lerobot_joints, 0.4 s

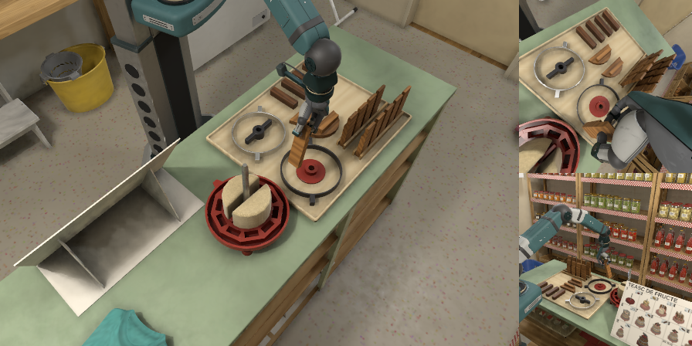R joints 23 50 70 57 -100, 611 -271 207, -10 -60 -79, 20 77 -61, 8, tips 18 30 106, 18 61 108, 6 45 63. Torso joints 697. Base. Camera 825 -882 992, -27 49 -83, 88 48 0
{"j1.pos": 22.8, "j2.pos": 50.4, "j3.pos": 69.8, "j4.pos": 57.0, "j5.pos": -100.1, "grip.pos": 8, "thumb_x.pos": 18.3, "thumb_y.pos": 30.2, "thumb_z.pos": 106.4, "index_x.pos": 18.4, "index_y.pos": 61.2, "index_z.pos": 107.6, "middle_x.pos": 6.1, "middle_y.pos": 44.8, "middle_z.pos": 62.9, "t1.pos": 697.1, "forward.pos": 0.0, "left.pos": 0.0, "turn_left.pos": 0.0}

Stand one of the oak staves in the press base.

{"j1.pos": 28.4, "j2.pos": 56.5, "j3.pos": 64.7, "j4.pos": 54.2, "j5.pos": -95.3, "grip.pos": 0, "thumb_x.pos": 18.4, "thumb_y.pos": 34.9, "thumb_z.pos": 104.3, "index_x.pos": 19.0, "index_y.pos": 57.7, "index_z.pos": 106.1, "middle_x.pos": 6.2, "middle_y.pos": 44.4, "middle_z.pos": 62.5, "t1.pos": 697.1, "forward.pos": 0.2, "left.pos": 0.0, "turn_left.pos": 0.0}
